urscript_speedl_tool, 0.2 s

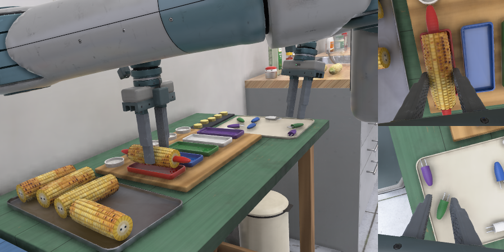R 310 269 1059, -23 96 -14, -53 0 85, 34. L -101 260 766, 0 100 -1, 58 0 82, 44. Base. Camera 321, -3 25 97, 99 10 0

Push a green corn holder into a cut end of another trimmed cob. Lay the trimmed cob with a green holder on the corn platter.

speedl(in_tool([-0.036, 0.018, -0.007, -0.12, -0.02, 0.42]), a=5) # right
rq_move(187) # right
speedl(in_tool([0.000, 0.000, 0.000, 0.00, 0.00, 0.00]), a=5) # left
rq_move(187) # left
set_base([0.000, 0.000, 0.00])
